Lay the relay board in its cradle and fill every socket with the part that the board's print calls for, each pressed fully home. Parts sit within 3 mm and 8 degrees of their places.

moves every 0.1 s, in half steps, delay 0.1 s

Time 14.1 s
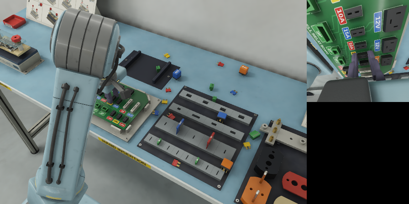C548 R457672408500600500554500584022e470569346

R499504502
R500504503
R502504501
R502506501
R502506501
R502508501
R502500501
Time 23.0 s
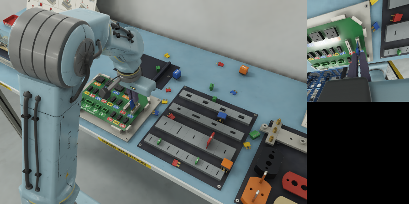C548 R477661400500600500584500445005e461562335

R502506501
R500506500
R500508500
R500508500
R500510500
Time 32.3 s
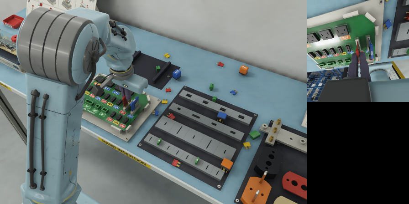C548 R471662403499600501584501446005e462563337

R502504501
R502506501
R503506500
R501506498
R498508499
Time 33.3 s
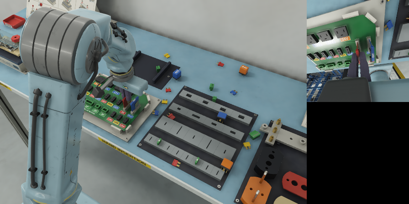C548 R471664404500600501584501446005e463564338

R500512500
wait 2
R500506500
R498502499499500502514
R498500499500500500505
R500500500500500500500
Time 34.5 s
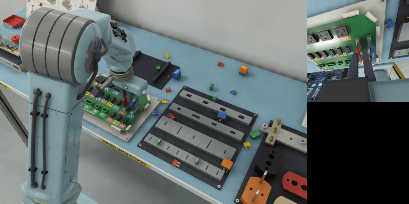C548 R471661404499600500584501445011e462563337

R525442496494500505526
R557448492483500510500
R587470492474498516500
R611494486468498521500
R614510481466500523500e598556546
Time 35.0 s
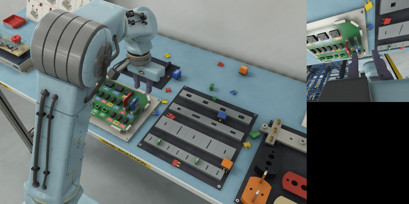C548 R488651401488598483584501446037e472567339

R599534485470500518500e590562546
R575556492478498514500
R538566495487498508500
R515566496
R502548497
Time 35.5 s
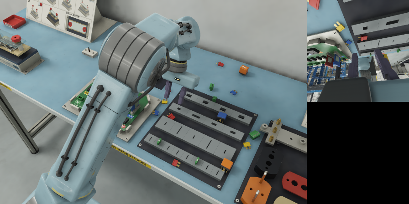C548 R504664399478592467584501446037e488580349

R500528500
R500510500
hold
hold
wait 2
R498504499500494500500
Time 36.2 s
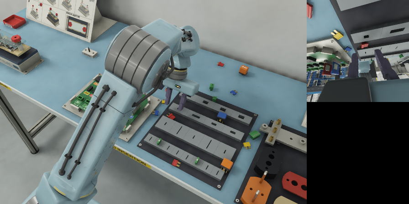C548 R505668399479592467584500446037e489581350

R496508495500490500500
R494516491500488500500
R493522490500488500500
R492526487
R492526487
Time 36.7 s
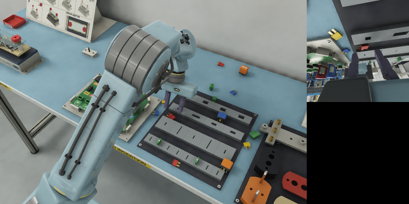C548 R503672397482592465589500454037e489581350

R495524489
R496518495
R500512497
hold
R503502500
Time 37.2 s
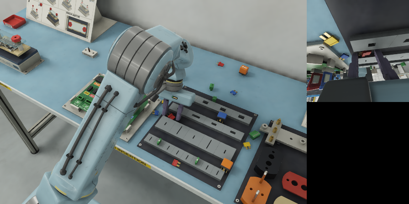C548 R502677395482592465589500454037e490582350

R501500498500500500463
hold
hold
hold
hold
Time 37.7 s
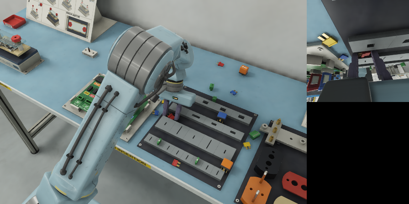C548 R502677395482592465589500454029e490582350

hold
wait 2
R500494500
R499484502
R495464506500498500500
R490450517500496500500
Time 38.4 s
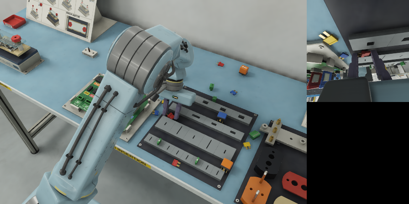C548 R502674395482592465589500454029e489580350

R476458540500492500500
R466476564500486503500
R454492590500482503500e495532558
R446500609502480501500e492546576
R440506617502478501500
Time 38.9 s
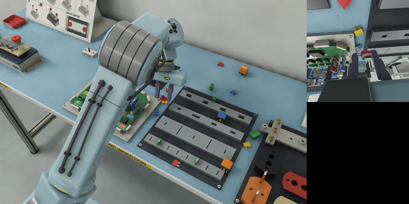C548 R494666412485592463594501465029e485585361

R439504612500478503500
R439502612500478503500
R444502608500478503500
R451512593500482503500
R460526572502486501500
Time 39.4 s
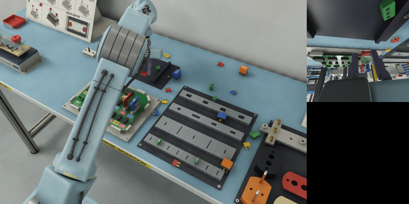C548 R478667442491591461599504485029e474603385

R475534548502490501500
R487536528
R495526514500498500500
R499516504
R498510499
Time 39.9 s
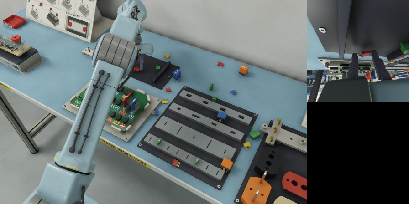C548 R472675451493592460600504492029e470612392

R498510499
R498508499
R500508500
hold
hold
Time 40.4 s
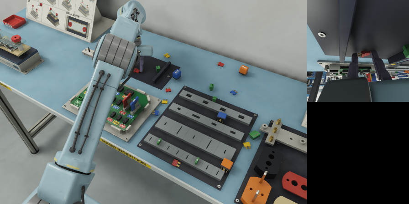C548 R472677451493592461600504491029e470612392

R500500500
hold
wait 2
R500502500500500500515
R499504502500500500507
hold
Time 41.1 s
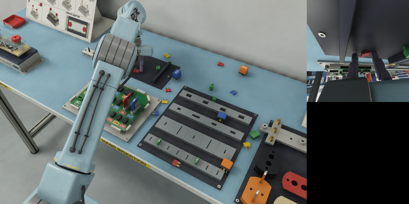C548 R472676451493592461600504491030e470612392

R503506502
R504502501
R500494500
R500478500502498504500
R501454498507492507500
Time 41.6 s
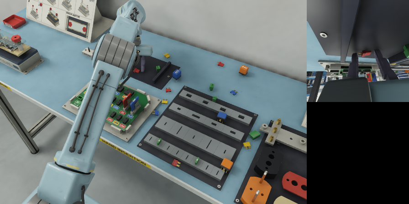C548 R472676451493592460600504492036e470611392

R508448496516480516488
R514464491529462531500
R519486487543446543500
R521494485557434548500
R521496488568428546500e610486409
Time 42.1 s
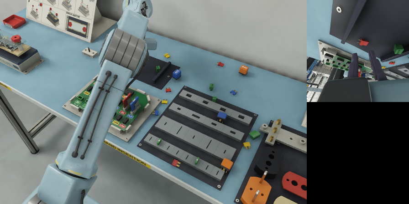C548 R475667449477595480592528528024e485601377

R524498488576426542500
R524498488577432533500
R520496490570442523500
R517496493557458517500
R510498497535476510500
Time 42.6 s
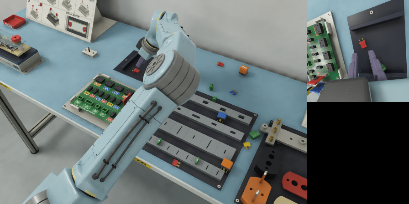C548 R481666446448583519543506590024e510607357

R504500498516490504500
R500502500506496502500
hold
hold
hold
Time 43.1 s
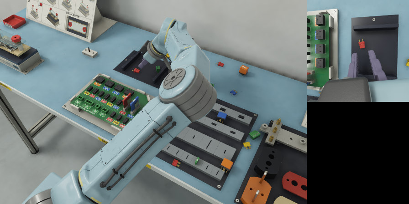C548 R481666446445580523538500592024e513609354

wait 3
R499502502500498500500
R498508503500494500500
R492518504500494500500
R485528507500496500500
R483536507
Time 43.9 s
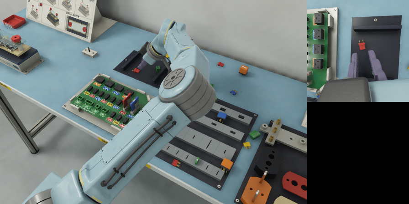C548 R479670447444580521535500594024e513611357

R483538507
R486530505
R489524505
R495514506
R501506508
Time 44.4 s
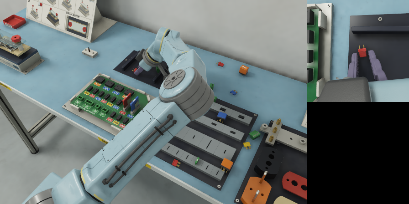C548 R476676448444580520535500594024e513614359

R501506508
R500506507500500500478
hold
hold
hold
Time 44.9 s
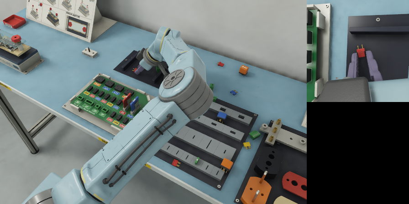C548 R477676449444580521535500594015e513615360

hold
R497506500
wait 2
R497494500
R498476499
R497434493498500496500e487464488
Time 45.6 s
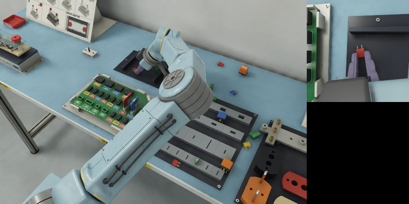C548 R477676449444580520535500594015e512614360

R497400483494500491500
R495398459486502475500
R492410433473504458500
R487444409463506441500e408384471
R486476396457506430500e396396477
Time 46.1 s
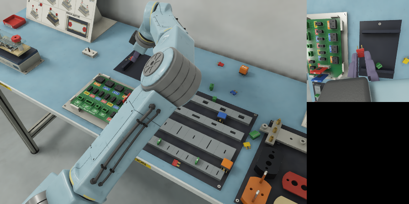C548 R475652438465593510538505593015e497588352

R485494383454506420500e377404483
R483494369453508412500e365416486
R485496363453508407500e371436494
R488496363455508406500e389460506
R488510380460506415500e424488527
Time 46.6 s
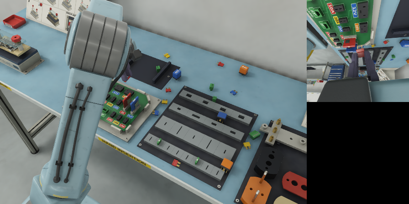C548 R471650405538587470550507586015e465568349

R487530402467504427500
R491550434476502451500
R495560466487500473500
R499550484494500488500
R499530494
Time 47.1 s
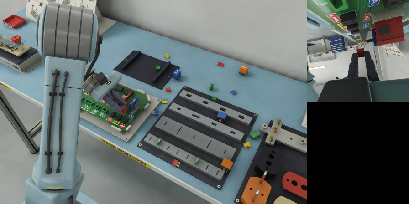C548 R469661386572552453555500584015e459574362

R501512498
hold
hold
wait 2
R500502500
R500504500
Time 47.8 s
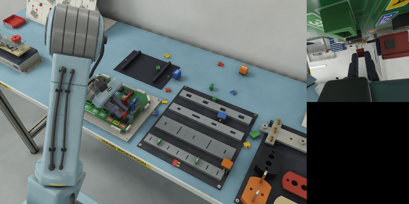C548 R469663386572551453555500584015e460575363

R500508500
R500508500502500501500
R500508500
R500506500
R500506500
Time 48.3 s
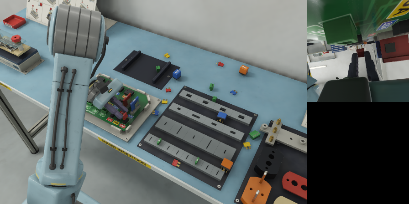C548 R469665386572552453555500584015e461576364

R500506500
R498506499
R497506500
R499508502
R499510502
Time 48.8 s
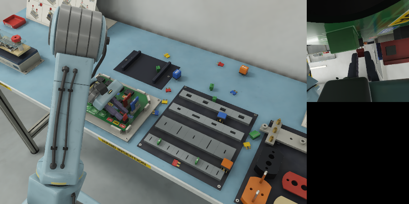C548 R469666385572551453555499584015e461577366

R499512502
R500512500
R500512500
R500500500
hold
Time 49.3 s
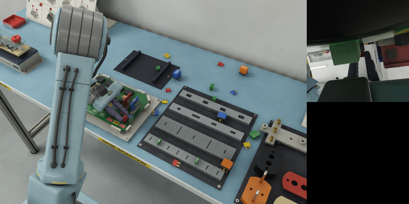C548 R469667386572551453555499584015e461578366

hold
hold
hold
hold
R498500499500500500515
R498500499500500500506
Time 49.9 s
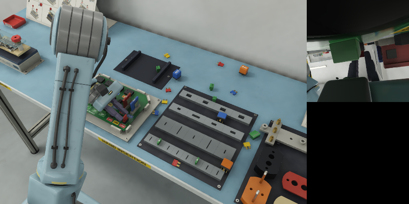C548 R469667386572552453555500584015e461577366

hold
hold
R500498500
R498488499
R500470497502502501500
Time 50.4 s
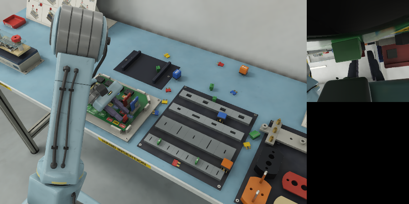C548 R469667385572552453555500584021e460577365

R509444494503504502500
R525428489510510503512
R552438476524524508500
R579458466536538511500
R604480454542554513500e513466411
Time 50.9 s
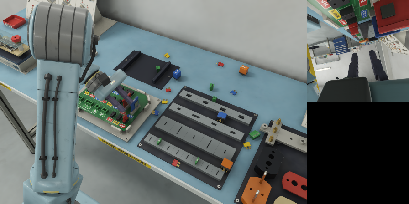C548 R477652382563561452566492575033e460565345

R613496449544566514500
R622500447540576516500
R619498448533578516500
R622496447524582515500
R617496447516582516500
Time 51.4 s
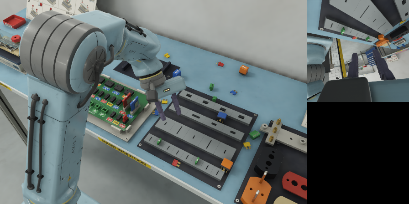C548 R508651368518585451598487514033e471564331

R618504449507584517500
R611520452497578518500
R596544456491566516500e610568505
R573562464489550512500
R545568478493532507500
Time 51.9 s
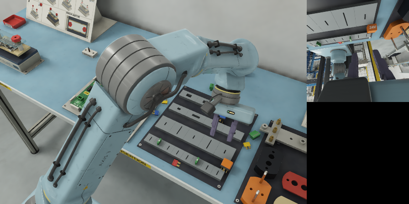C548 R537656355471585455584500446033e498579332

R519560494495514504500
R506540499
R502522501500500500500
hold
hold
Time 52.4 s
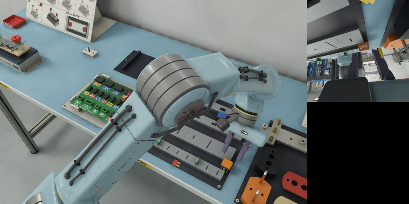C548 R542668353464582456578500437033e504585333

hold
hold
hold
R500502500504498498500
R498506499507496493500
R495512494510494493500
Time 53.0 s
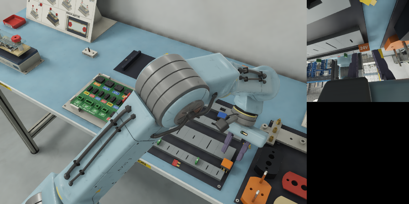C548 R541668353467584458579500438033e503583332

R491520489509494494500
R489524487
R488526489
R491522491
R496516492
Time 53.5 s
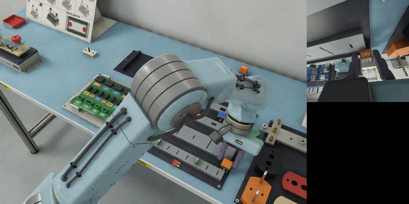C548 R539675350470587460580501441033e502582330

R502510494
R505506494
hold
hold
R502500501500500500467
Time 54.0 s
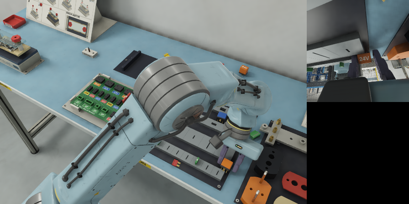C548 R539676349470587460580501441033e503583329

hold
R500500500
hold
hold
hold
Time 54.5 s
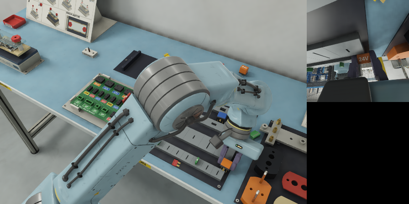C548 R539676349470587460580501441025e503583329

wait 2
R500490500
R500474500
R496438502501500498500
R489406509505500496500
R467398525511498491500
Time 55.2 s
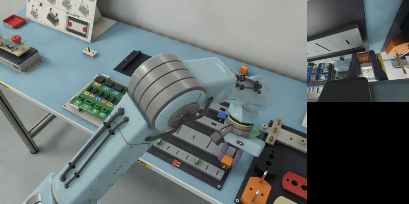C548 R539667350471587461580501441025e497577328

R447408546519498487500e420442477
R428440569527500483500e418448478
R416468590535500479500
R405488604539498474500
R400496611540498472500
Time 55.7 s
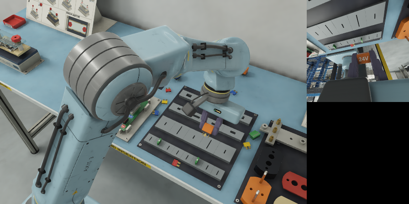C548 R519649370489598486582501442025e474563323

R398498614542498473500
R399498612542498473500
R402496609540500472500
R405496601539500474500
R420500588534498477500
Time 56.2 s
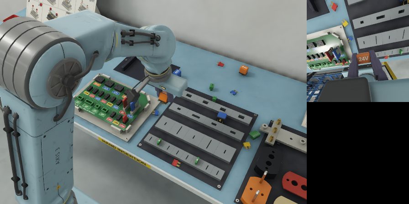C548 R494649397512597519583501444025e455558324

R434502571528498481500
R442506564524500483500
R447512556521500485500
R460520542515498489500
R467524535514498491500
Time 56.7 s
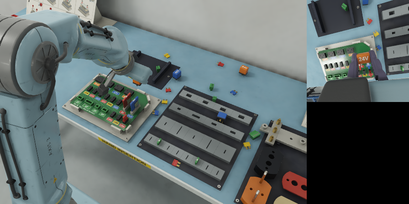C548 R477650414526587541583501445025e450558329

R469526532513500492500
R473534527510500493500
R482546519506500495500
R489550512505502496500
R495536506
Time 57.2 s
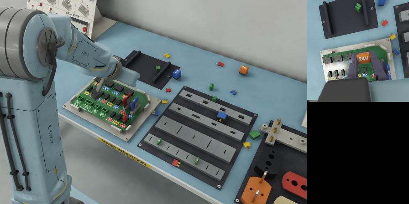C548 R471660421531581549584500446025e446561340

R496518502502500501500
hold
R500502500500500500500
hold
hold
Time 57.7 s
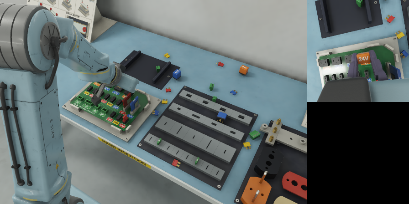C548 R470664422532581550584501445025e446562342

hold
hold
R501504498
R500508497
R498510499
R497510500498500499500
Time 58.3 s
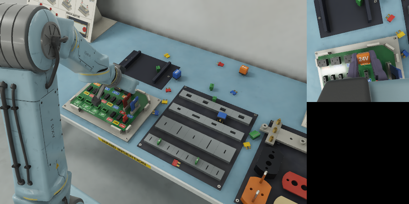C548 R470666421532581549584500445025e446562343

R500508500
R500506500
R500506500
R500508500
R499510502499500502500
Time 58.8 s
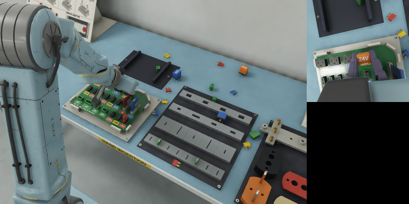C548 R470666421532581549584500445025e446562344

R499512502
R500514500
R500516500
R500520500
R500500500499500502500
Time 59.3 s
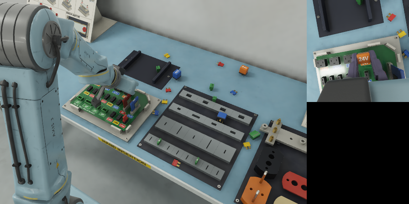C548 R470666421533580550584500445025e446563344

hold
R500502503
hold
hold
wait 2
R500502503
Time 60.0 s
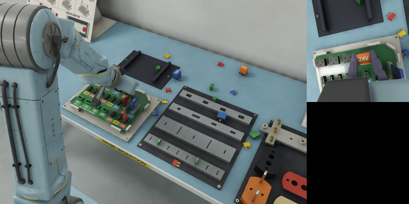C548 R470666421532581549584500445025e446563344

R500504503
hold
hold
R500504503
hold
